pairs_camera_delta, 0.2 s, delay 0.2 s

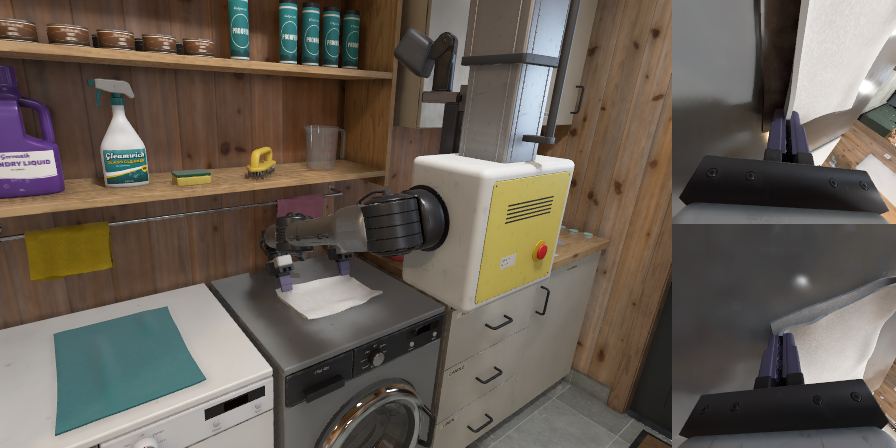R 30 177 1471, 18 98 -1, 52 -10 -85, 3. L -168 214 1327, 26 95 -15, 49 -27 -83, 3. Base. Camera 653, 4 -95 -31

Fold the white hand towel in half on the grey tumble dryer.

R: position x=+0 y=+3 z=+1 rotation rx=+0.3 ry=-0.2 rz=+0.0 grip=+21 | L: position x=+0 y=+1 z=+0 rotation rx=+0.0 ry=+0.0 rz=-0.1 grip=+20 | base forward=+0 left=+0 turn_left=+0.0
